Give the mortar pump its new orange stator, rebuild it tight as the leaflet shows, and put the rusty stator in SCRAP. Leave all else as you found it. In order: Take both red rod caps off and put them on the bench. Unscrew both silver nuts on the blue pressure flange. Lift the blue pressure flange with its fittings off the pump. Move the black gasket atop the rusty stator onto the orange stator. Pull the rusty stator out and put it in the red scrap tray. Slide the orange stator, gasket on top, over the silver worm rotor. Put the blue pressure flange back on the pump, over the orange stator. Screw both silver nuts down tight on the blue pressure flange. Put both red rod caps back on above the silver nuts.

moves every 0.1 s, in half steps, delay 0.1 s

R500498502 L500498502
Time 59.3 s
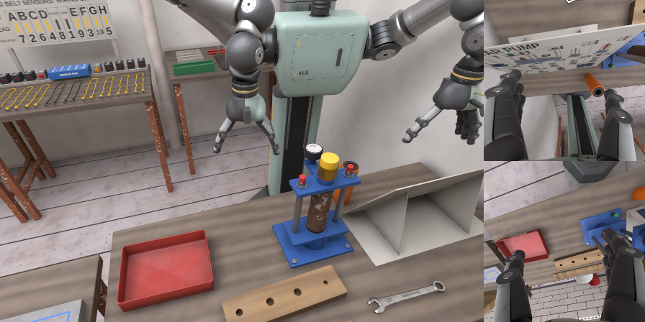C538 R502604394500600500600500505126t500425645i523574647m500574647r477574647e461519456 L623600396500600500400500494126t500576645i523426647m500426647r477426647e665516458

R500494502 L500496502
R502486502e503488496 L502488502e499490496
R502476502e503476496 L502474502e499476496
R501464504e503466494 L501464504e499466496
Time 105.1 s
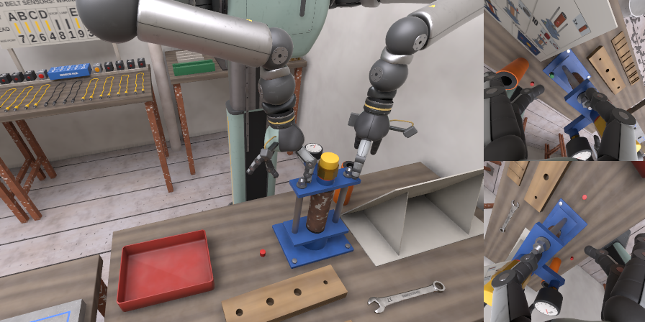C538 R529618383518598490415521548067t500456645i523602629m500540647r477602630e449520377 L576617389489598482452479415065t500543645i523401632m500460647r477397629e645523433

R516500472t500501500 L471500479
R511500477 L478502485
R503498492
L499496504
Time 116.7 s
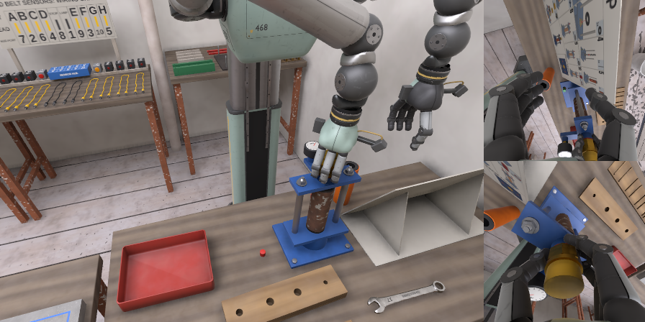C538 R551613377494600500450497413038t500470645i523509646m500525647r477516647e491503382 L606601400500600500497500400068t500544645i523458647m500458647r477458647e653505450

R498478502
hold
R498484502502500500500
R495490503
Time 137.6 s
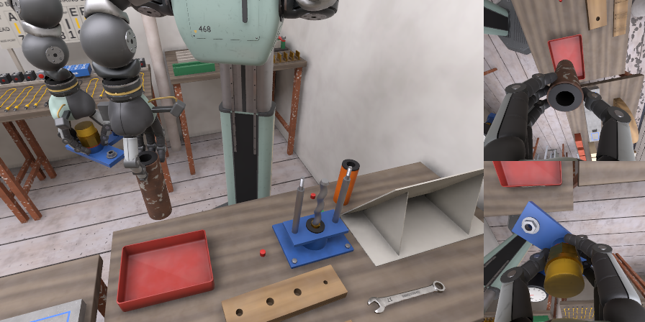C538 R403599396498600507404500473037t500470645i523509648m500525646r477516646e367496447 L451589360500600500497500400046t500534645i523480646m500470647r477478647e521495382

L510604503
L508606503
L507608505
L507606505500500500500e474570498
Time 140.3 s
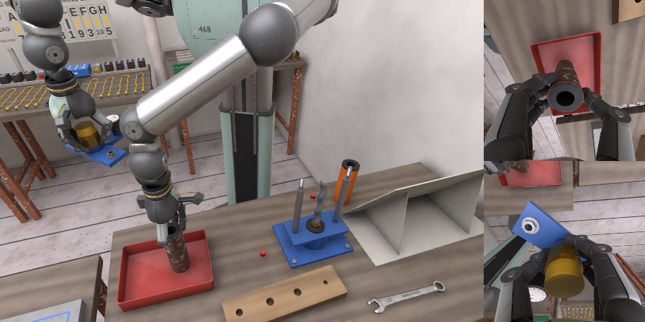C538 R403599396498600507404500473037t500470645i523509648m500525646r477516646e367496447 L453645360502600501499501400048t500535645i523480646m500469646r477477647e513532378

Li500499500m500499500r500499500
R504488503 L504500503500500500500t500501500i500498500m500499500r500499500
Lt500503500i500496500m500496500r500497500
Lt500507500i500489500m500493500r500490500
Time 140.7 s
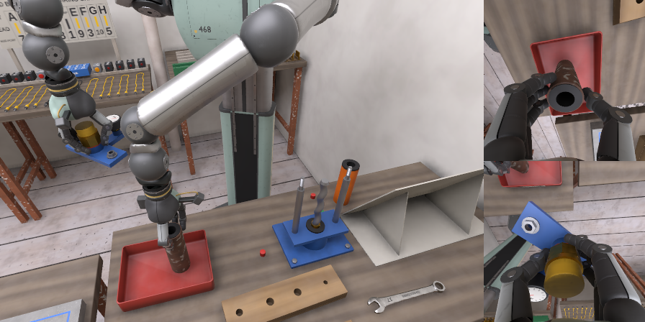C538 R403599396498600507404500473037t500470645i523509648m500525646r477516646e367496447 L453645360501600501500501400051t500537645i523478646m500468646r477476647e514533378

Lt500511500i500482500m500490500r500484500
Li500481500m500491500r500485500
L504494503t500505500i500488500m500495500
L504482503t500501500m500499500
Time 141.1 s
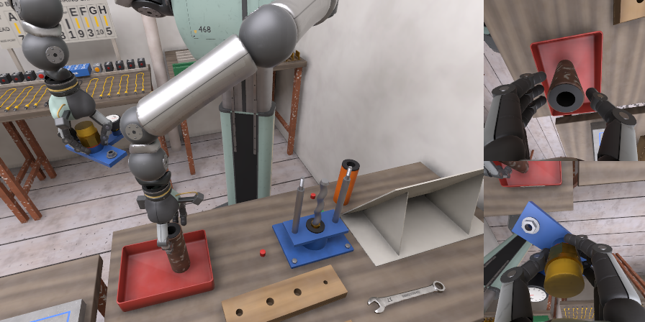C538 R403599396498600507404500473037t500470645i523509648m500525646r477516646e367496447 L453645360501600501500501400071t500546645i523459647m500458646r477460647e514533378

L504464503t500498500
L504438503500502500500
L510416503500504500500t500498500
L531410509500510500500
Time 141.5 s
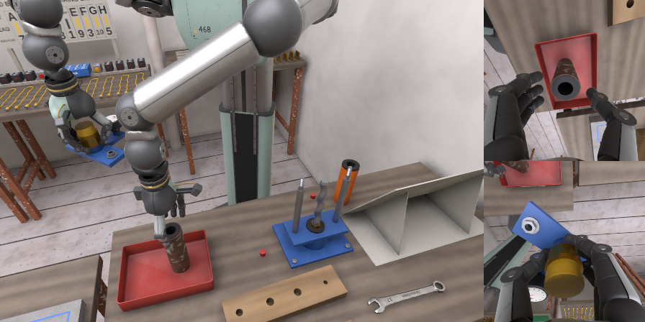C538 R403599396498600507404500473037t500470645i523509648m500525646r477516646e367496447 L453633360501600501498501400069t500545645i523458647m500458646r477458647e517525376

L560416515500516500500
L588438521500518500500t500499500
L607458526500518500500e595452484
L617470530502516500500
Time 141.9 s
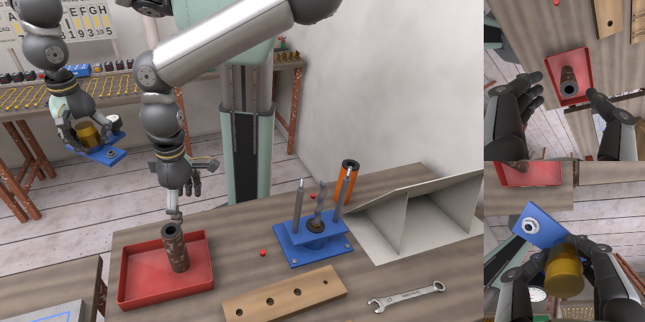C538 R403599396498600507404500473037t500470645i523509648m500525646r477516646e367496447 L467620363501600500487500401069t500544645i523458647m500458646r477458647e529515373

L615472529502516500500
L613472531502516500500
L615472531502516500500
L617472530500518500500e604472520
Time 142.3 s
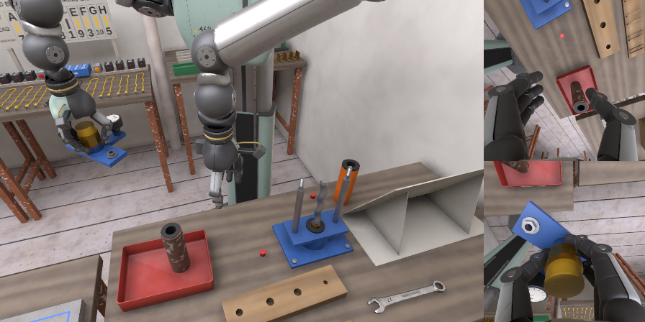C538 R403599396498600507404500473037t500470645i523509648m500525646r477516646e367496447 L495613370500600500474500404069t500544645i523458647m500458646r477458647e560506373

L615474529500518500500
L613472529502516500500
L615472529502516498500
L613474529500516498500
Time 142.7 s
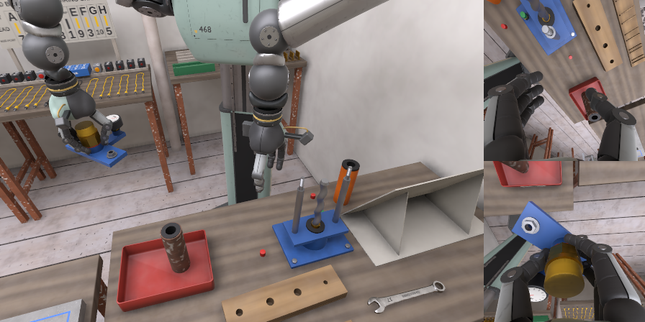C538 R403599396498600507404500473037t500470645i523509648m500525646r477516646e367496447 L516608375500600500463500407069t500544645i523458647m500458646r477458647e578502378

Ri500491496r500489496 L613474529500516500500e612498563
L611472529500516500500
L601474527500514498500
L580482522502512498500
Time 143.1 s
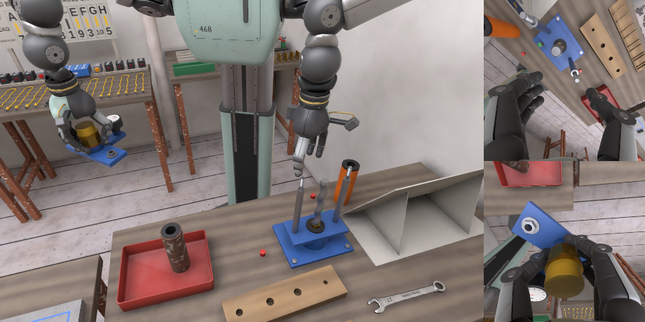C538 R403599396498600507404500473037t500470645i523509647m500525646r477516647e367496447 L540603381499600500452500412069t500544645i523458647m500458646r477458647e604502392

L555488514502508498500
L527492506
hold
hold
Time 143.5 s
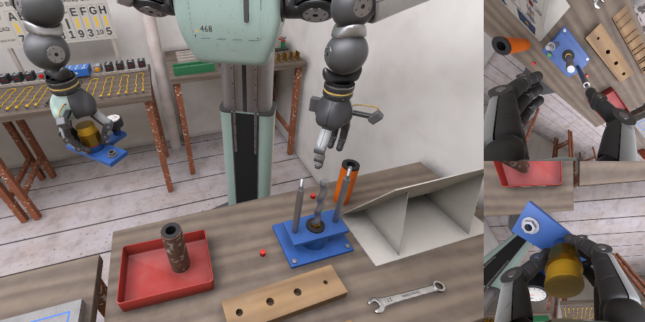C538 R403599396498600507404500473037t500470645i523509647m500525646r477516647e367496447 L550601383500600501447501415069t500544645i523458647m500458646r477458647e616507403

hold
hold
hold
L503498505
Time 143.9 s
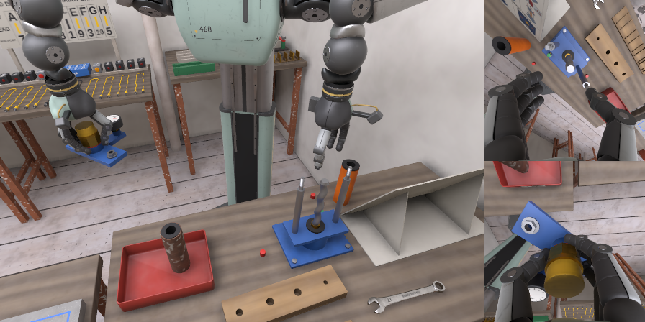C538 R403599396498600507404500473037t500470645i523509647m500525646r477516647e367496447 L549601383500600501448501415069t500544645i523458647m500458646r477458647e616506402

L501498504
hold
hold
hold
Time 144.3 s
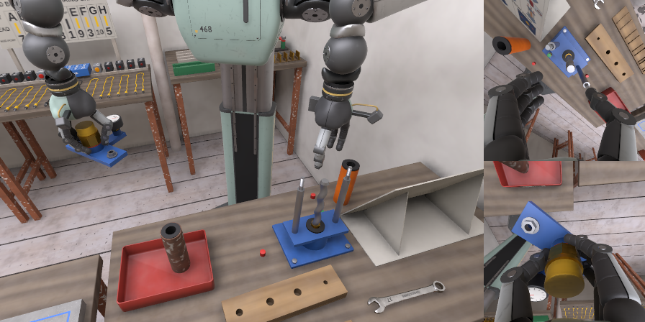C538 R403599396498600507404500473037t500470645i523509647m500525646r477516647e367496447 L549601383500600501448501415069t500544645i523458647m500458646r477458647e616506402

B500500501
B501499509
B501497522
B502495537
B503493549
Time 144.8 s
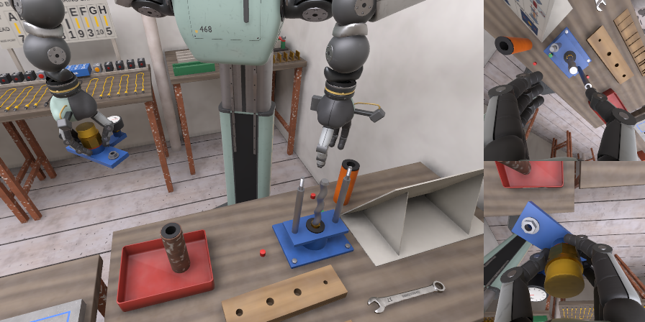C538 R405599394497600507405500470037t500470645i523509647m500525646r477516647e367496443 L552601385500600501450501413069t500544645i523458647m500458646r477458647e618506406

B504492560
B505491567
B505490572
B505490573
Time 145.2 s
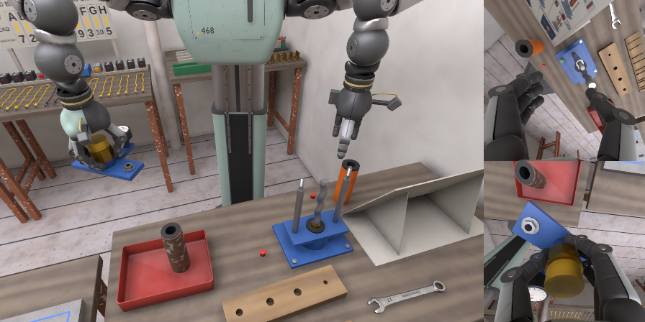C538 R419599378496600507411500454037t500470645i523509647m500525646r477516647e374496420 L565601394500600501466501406069t500544645i523458647m500458646r477458647e627506427

B505490572
B505491567
L501498504498500500500 B504492559
B503494547
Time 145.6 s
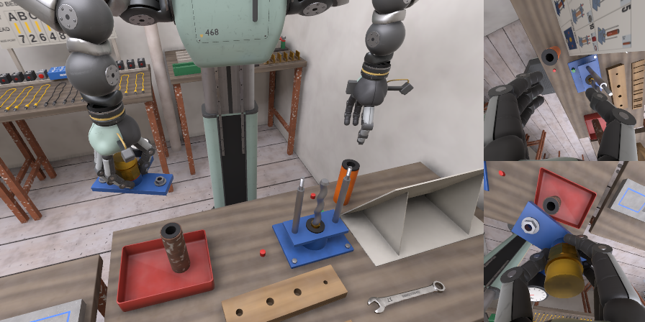C538 R440599362495600506423500436037t500470645i523509647m500525646r477516647e386496394 L579601409500600501487501401069t500544645i523458647m500458646r477458647e632506454

B502495535
B501497520
hold
hold
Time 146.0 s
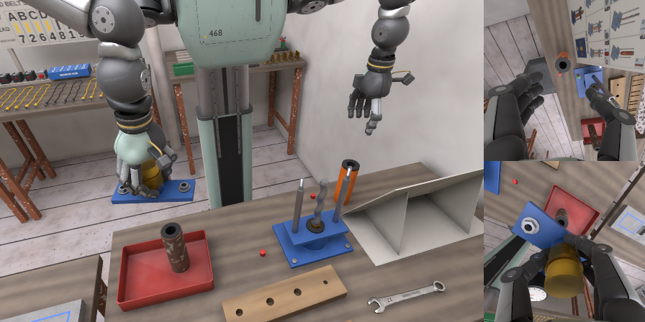C538 R452599356494600505430500428037t500470645i523509647m500525646r477516647e395496381 L585601418500600500498500400069t500544645i523458647m500458646r477458647e633507469

hold
hold
Rt500521493i500492497m500485494r500488495
hold
L499498504
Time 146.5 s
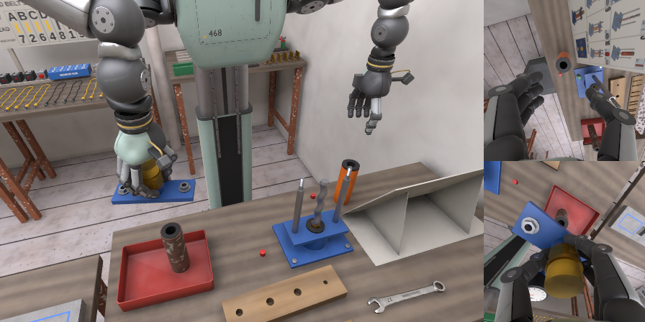C538 R452599356494600505430500428037t500470645i523509647m500525646r477516647e395496382 L585601418500600500498500400069t500544645i523458647m500458646r477458647e633507469

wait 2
L499522504
L501552504
L501584504
L503608505e500538460
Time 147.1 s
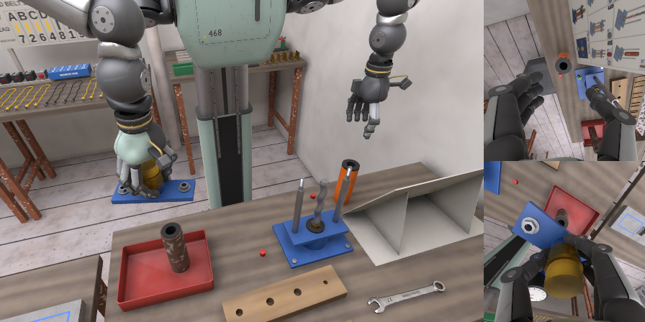C538 R452599356494600505430500428037t500470645i523509647m500525646r477516647e395496382 L585608418500600500497500400069t500544645i523458647m500458646r477458647e633511465

L503616505
L501614504e499564464
L501604506e501576478
L501586506e502572488
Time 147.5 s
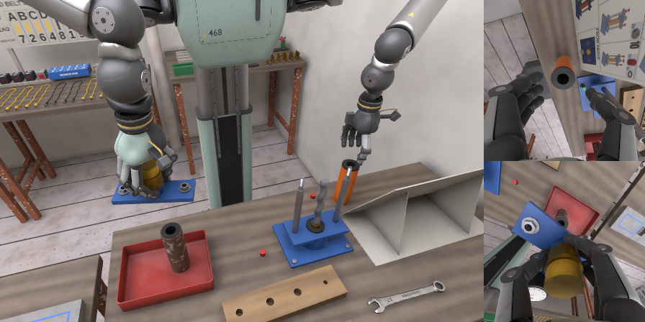C538 R452599356494600505430500428037t500470645i523509647m500525646r477516647e395496381 L585631418500600501497501400068t500544645i523458647m500458646r477458647e633519458

Re504500499 L499560504e500556498
L499534504e501540504
L499516504e500520502
hold
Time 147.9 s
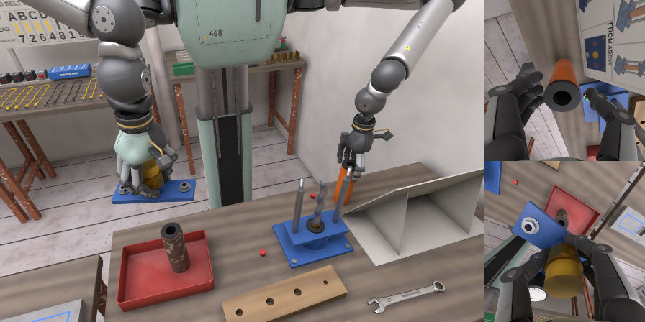C538 R452599356494600505430500428037t500470645i523509647m500525646r477516647e395496382 L586645418500600501498501400068t500544645i523458647m500458646r477458647e633532458

L500498502
hold
L499498504500502500500
L499498506
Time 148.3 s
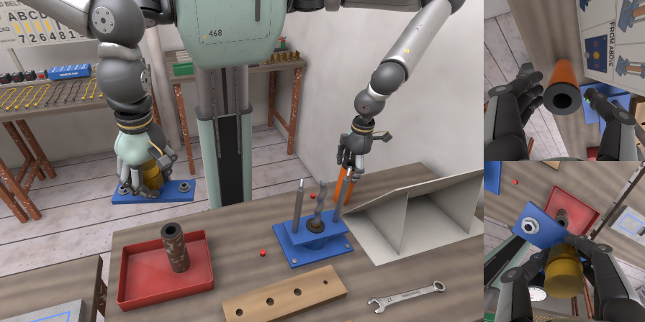C538 R452599356494600505430500428037t500470645i523509647m500525646r477516647e395496381 L585646418500600500498500400068t500544645i523458647m500458646r477458647e633533458

L499496510e501508506
hold
hold
hold
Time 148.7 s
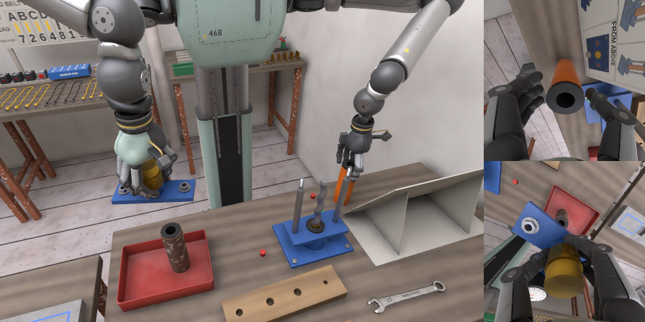C538 R452599356494600505430500428037t500470645i523509647m500525646r477516647e395496381 L585645419500600500497500400068t500544645i523458647m500458646r477458647e633534459

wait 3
L500500502
hold
L500498502
hold
hold
Lt500499500i500501500m500501500r500501500
Lt500495500i500505500m500505500r500505500
hold
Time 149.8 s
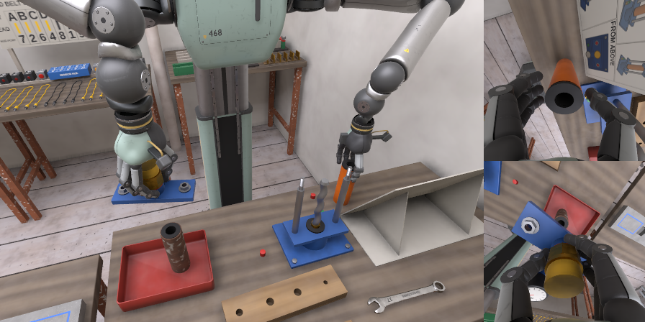C538 R452599356494600505430500428037t500470645i523509647m500525646r477516647e395496381 L585645419500600500497500400068t500544645i523458647m500458646r477459647e633534459

Lt500495500i500505500m500505500r500505500
Lt500495500i500505500m500505500r500505500
Lt500495500i500505500m500505500r500505500
Lt500495500i500505500m500505500r500505500
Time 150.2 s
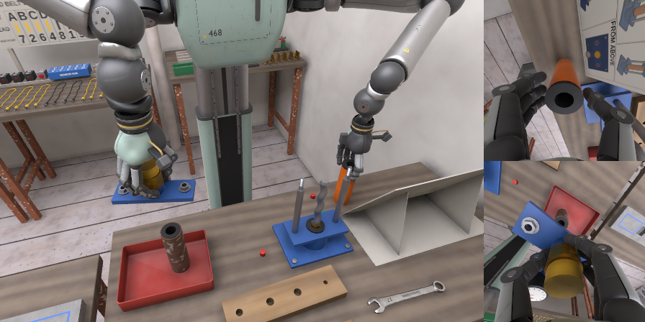C538 R452599356494600505430500428037t500470645i523509647m500525646r477516647e395496381 L585645419500600500497500400056t500538645i523464647m500464647r477465647e633534459

Lt500495500i500505500m500505500r500505500
Lt500495500i500505500m500505500r500506500
Lt500500499i500505500m500499500r500506500
Lt500501500i500505500m500499500r500506500
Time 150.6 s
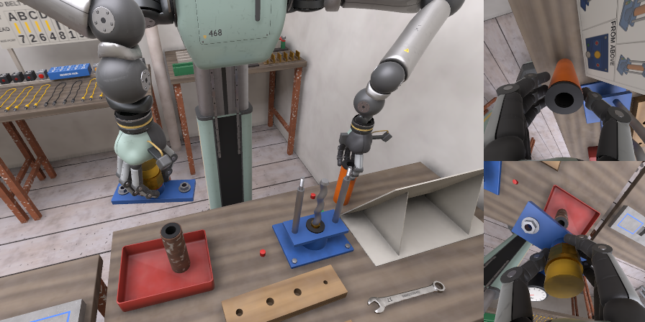C538 R452599356494600505430500428037t500470645i523509647m500525646r477516647e395496381 L585645419500600500497500400050t500535645i523471647m500467647r477472647e633534459

Li500505500r500506500
Li500505500m500501500r500506500
Li500505500r500506500
Li500505500r500501500
Li500501500r500502499
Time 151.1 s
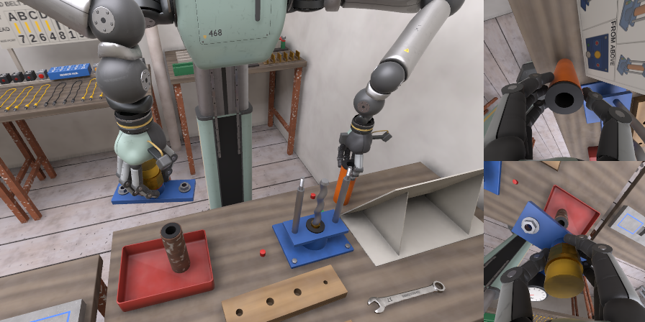C538 R452599356494600505430500428037t500470645i523509647m500525646r477516647e395496381 L585645419500600501497501400052t500536645i523476647m500467647r477477647e633534459

Lt500491498i500503499m500504499r500505498
Ri500493497m500486496r500487494 Lt500482496i500507498m500509499r500510497
Lt500475493i500512496m500513497r500514496
L500488502
L497474504t500476493i500513496m500514497r500516495
L490450501
L480428499
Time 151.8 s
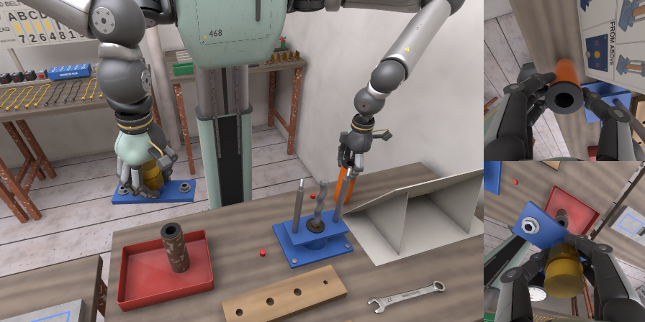C538 R452599356494600505430500428037t500470645i523509647m500525646r477516646e395496381 L585643419500600501497501400047t500533645i523479646m500469647r477478647e634532460

L466402497i500511496r500515495
L456390495
L451388493e487442464
L449390492e478422456
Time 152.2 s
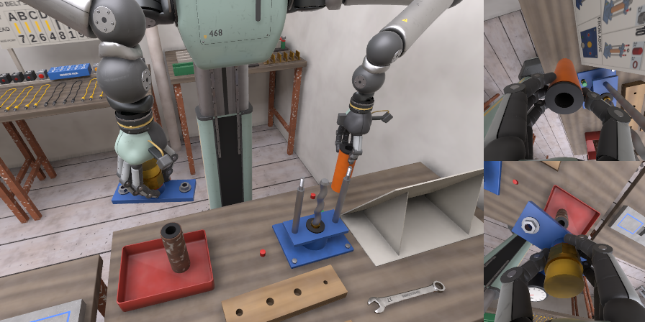C538 R452599356494600505430500428037t500470645i523509647m500525646r477516646e395496382 L579626418500600500497500400047t500533645i523479646m500469647r477478647e633526458

L451390491e468402457
L451390491e463402464
L451396477e458400467
L454404459e452410467
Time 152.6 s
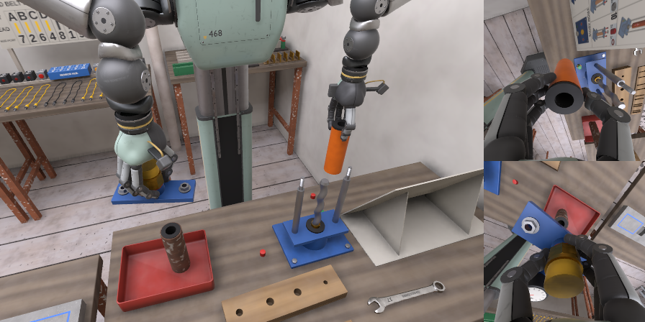C538 R452599356494600505430500428037t500470645i523509647m500525646r477516646e395496382 L568603416501600500497500400047t500533645i523479646m500469647r477478647e628507450

L459414433e449430460
L464426418e444440455
L467434408e438438456
L469436406e436446456
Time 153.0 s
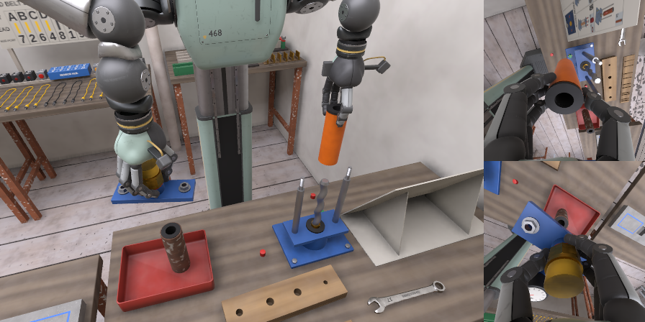C538 R452599356494600505430500428037t500470645i523509647m500525646r477516646e395496381 L559586402500600501497501400047t500533645i523479646m500469647r477478647e617491442

L469442412e440466455
L470448417e440476453
L480482442e457494461
L492512473e480508473
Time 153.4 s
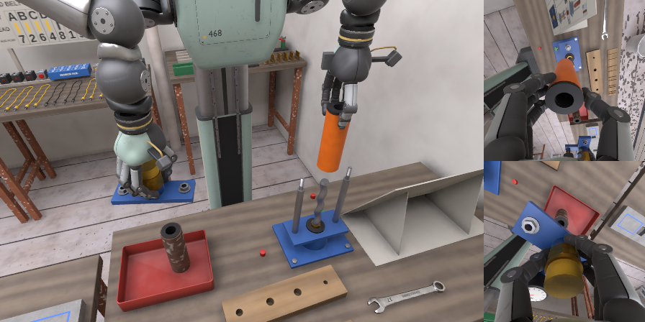C538 R452599356494600505430500428037t500470645i523509647m500525646r477516646e395496381 L552575382500600501497501400047t500533645i523479646m500469647r477478647e604482432

L501518496e494512483
Le497504493
hold
hold
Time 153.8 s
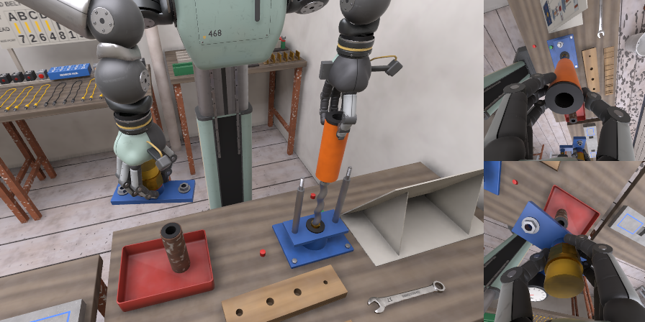C538 R452599356494600505430500428037t500470645i523509647m500525646r477516646e395496382 L551578378500600501497501400047t500533645i523479646m500469647r477478647e601484429

hold
hold
L501500504
L501508506
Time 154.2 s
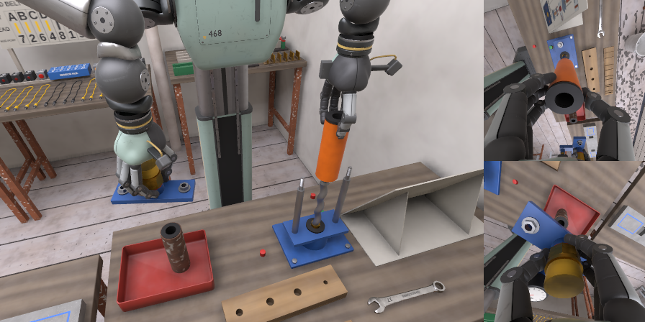C538 R452599356494600505430500428037t500470645i523509647m500525646r477516646e395496382 L551577378500600501497501400047t500533645i523479646m500469647r477478647e601484429

L501512508
L501512506
L501514506
L501516504
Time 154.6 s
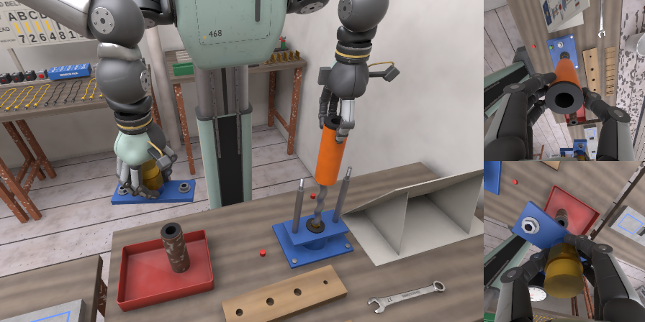C538 R452599356494600505430500428037t500470645i523509647m500525646r477516646e395496382 L551581378500600501497501400047t500533645i523479646m500469647r477478647e602486428

L501520504
L501528506
L501546506
L501564506e498536475
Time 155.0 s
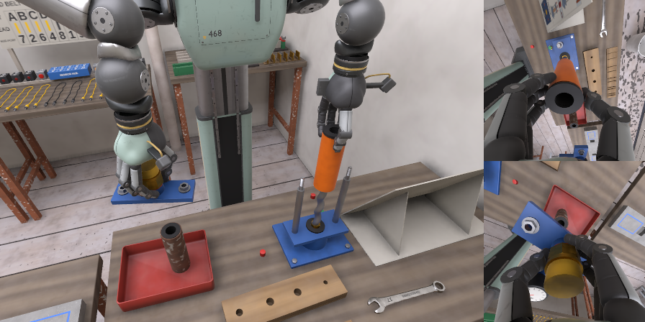C538 R452599356494600505430500428037t500470645i523509647m500525646r477516646e395496382 L551589378500600501497501400047t500533645i523479646m500469647r477478647e602491425

L501574504e496542471
L501576504e496546471
L501574504e494546473
L501572506e492546474
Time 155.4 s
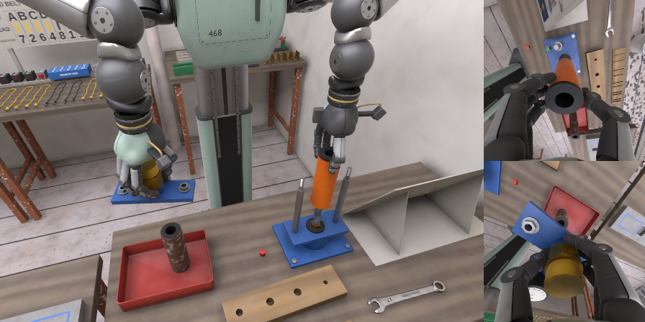C538 R452599356494600505430500428037t500470645i523509647m500525646r477516646e395496382 L551604378500600501497501400047t500533645i523479646m500469647r477478647e602498420

L501560506e493544479
L501548504e494536483
L501532504e496524489
L501518506e497516493
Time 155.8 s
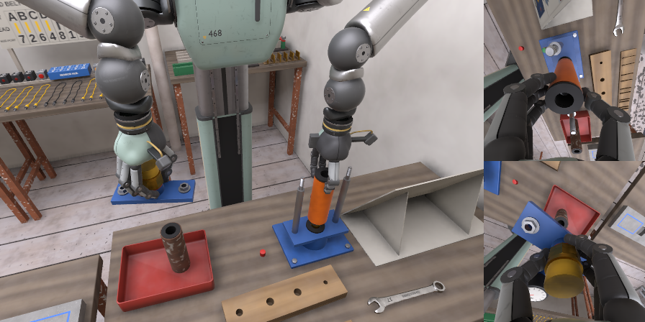C538 R452599356494600505430500428037t500470645i523509647m500525646r477516646e395496382 L551619378500600501497501400047t500533645i523479646m500469647r477478647e601507416

L501504504e497508495
Le496500497
hold
hold
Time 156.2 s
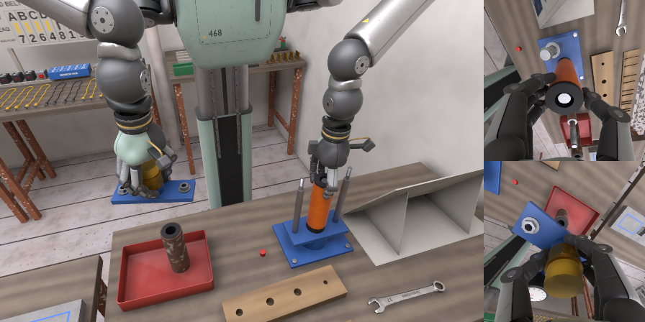C538 R452599356494600505430500428037t500470645i523509647m500525646r477516646e395496382 L551623378500600501497501400047t500533645i523479646m500469647r477478647e601509415

hold
hold
hold
L503492507
hold
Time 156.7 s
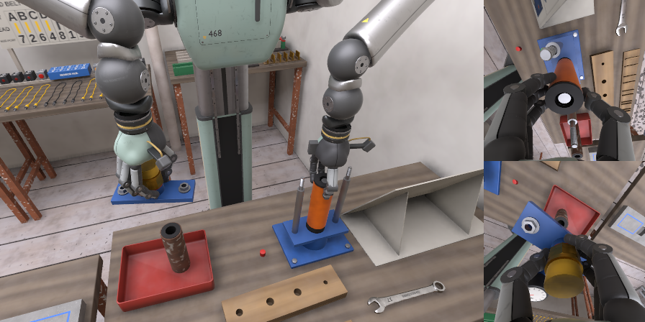C538 R452599356494600505430500428037t500470645i523509647m500525646r477516646e395496382 L551623378500600501497501400047t500533645i523479646m500469647r477478647e601509415

hold
hold
L500494502
L500498502
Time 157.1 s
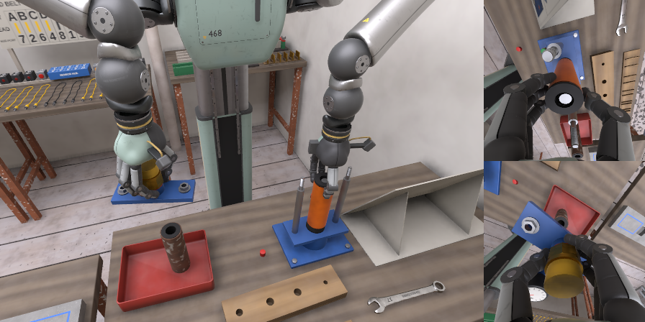C538 R452599356494600505430500428037t500470645i523509647m500525646r477516646e395496382 L551623378500600501497501400047t500533645i523479646m500469647r477478647e601509415

L499502504
L499504504
L501504504
L501502504
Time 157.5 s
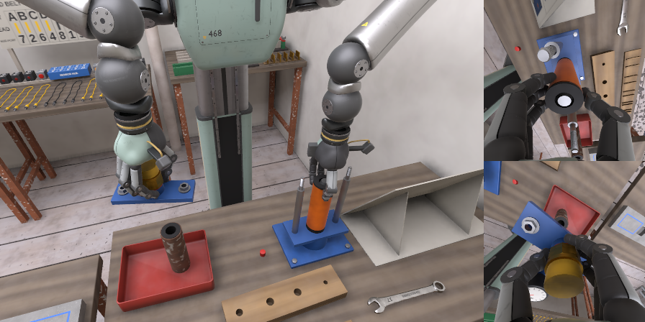C538 R452599356494600505430500428037t500470645i523509647m500525646r477516646e395496382 L551625378500600501497501400047t500533645i523479646m500469647r477478647e601510414

L501502504
L501500504
L501498504
hold
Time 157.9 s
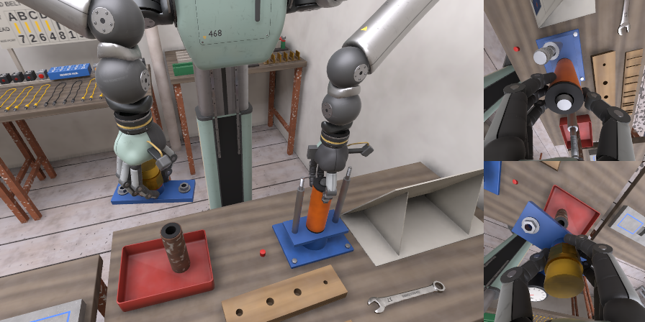C538 R452599356494600505430500428037t500470645i523509647m500525646r477516646e395496382 L551626378500600501497501400047t500533645i523479646m500469647r477478647e600511414

hold
L501492504
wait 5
L501492504
hold
L501498504t500483496i500507498m500510498r500511497
L501500504500496500500t500495499i500502499m500503499r500503499
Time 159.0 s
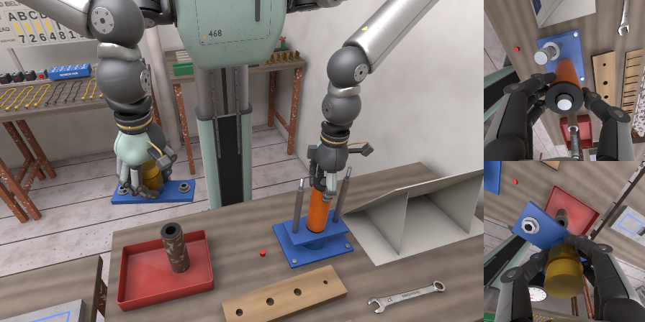C538 R452599356494600505430500428037t500470645i523509647m500525646r477516646e395496382 L551626378500600501497501400047t500533645i523479646m500469647r477478647e601511414

L501502506500494500500t500501500i500499500m500499500r500499500
hold
Li500499500m500499500r500499500
Lt500501500i500499500m500499500r500499500
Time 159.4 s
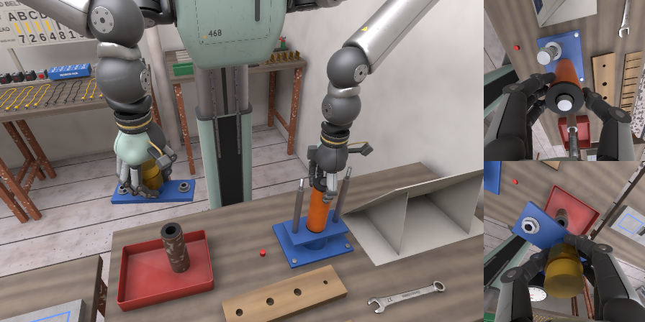C538 R452599356494600505430500428037t500470645i523509647m500525646r477516646e395496382 L551626378500600501499501400051t500536645i523478646m500467647r477477647e601512414

Lt500503500i500496500m500496500r500497500
Lt500507500i500489500m500493500r500490500
Lt500512500i500482500m500491500r500485499
Lt500510500i500483500m500492500r500484499
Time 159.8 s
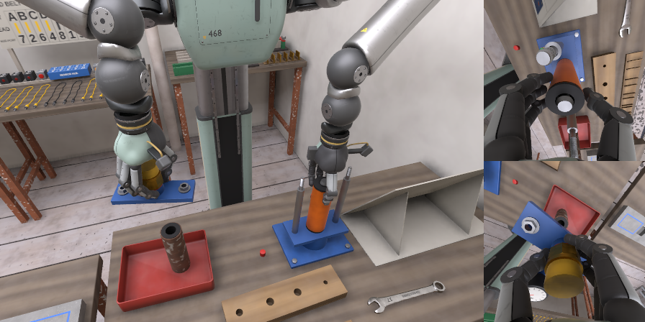C538 R452599356494600505430500428037t500470645i523509647m500525646r477516646e395496382 L551627378500600501499501400062t500541645i523468646m500461647r477468647e601512414

L501494504t500505500i500490500m500495500
L502476502t500501500m500499500r500495500
L502452502t500498500
L501422504
